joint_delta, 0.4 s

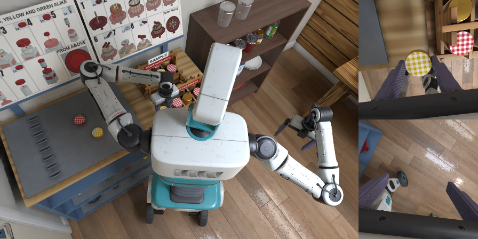R joints -60 56 82 132 -91 113 -141, 190 -484 1007, 0 0 -100, -50 -86 0, 128. L joints 101 40 -104 128 92 -81 123, 337 140 959, 1 3 -100, 59 -81 -1, 57. Torso joints 404. Base. Camera -311 116 2054, 48 -5 -88, 4 -100 8

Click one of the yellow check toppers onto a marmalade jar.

R500500500499500500499500 L489330520356518503513491
